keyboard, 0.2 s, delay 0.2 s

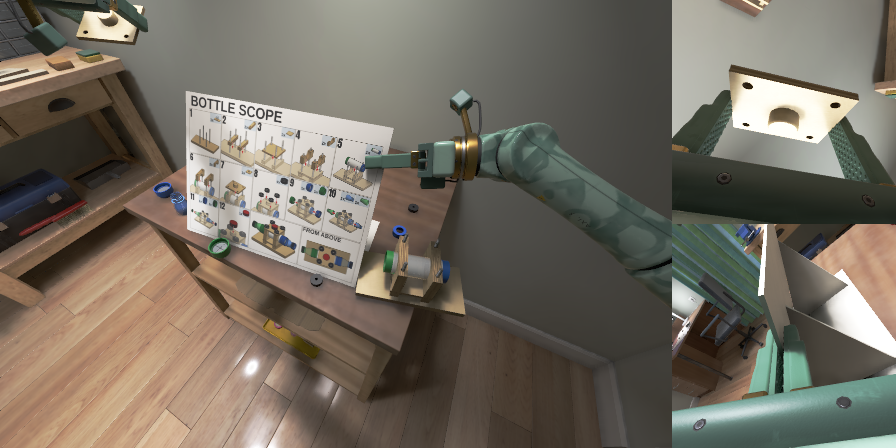R 63 247 365, -95 22 24, 32 50 81, 3. L -370 82 526, -5 55 83, -100 -8 0, 85. Base. Head 3 48. Camera 1221, 0 74 67, 100 0 0

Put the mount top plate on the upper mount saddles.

R> a3 r1 w11 x3 L> x10
